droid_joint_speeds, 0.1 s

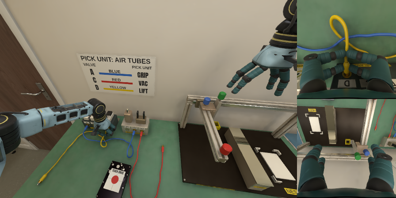R joints 129 49 -105 77 -69 110 118, 493 -315 408, 0 0 -100, 0 100 0, 112, tips 19 -66 131, 19 66 131, -19 66 131, -19 -66 131. L joints 83 49 -107 80 90 -68 -62, 516 299 24, -3 0 -100, 7 100 0, 0, tips 19 6 108, 19 -8 109, -19 -11 108, -19 12 107. Torso joints 770. Base. Camera 138 8 621, 78 7 -63, 9 -100 0

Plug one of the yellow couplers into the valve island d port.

[0.02, 0.03, 0.01, 0.05, 0.00, 0.01, 0.02, 0.00, 0.000, 0.000, 0.000, 0.000, 0.000, 0.000, 0.000, 0.000, 0.000, 0.000, 0.000, 0.000, 0.01, 0.03, 0.00, 0.05, -0.02, 0.00, 0.02, 1.00, 0.000, 0.000, 0.000, 0.000, 0.000, 0.000, 0.000, 0.000, 0.000, 0.000, 0.000, 0.000, 0.000, 0.000, 0.000, 0.00]
